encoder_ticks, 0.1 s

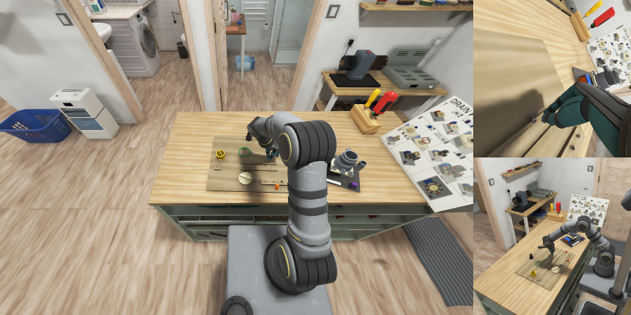R joints -7 33 4 99 143 -59 -75, 483 0 50, -18 10 -98, 26 -95 -14, 0, tips 13 34 105, 14 43 106, 5 37 59. Torso joints 592. Base. Head 0 53. Camera 14 159 676, 60 0 -80, 0 -100 0
1964,2427,2093,3172,3671,1372,1190,0,13,34,105,14,43,106,5,37,59,592,0,0,2048,2047,2650

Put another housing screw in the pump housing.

1951,2508,2095,3051,3699,1232,1170,0,13,39,104,14,39,105,5,37,59,592,0,0,2048,2049,2650
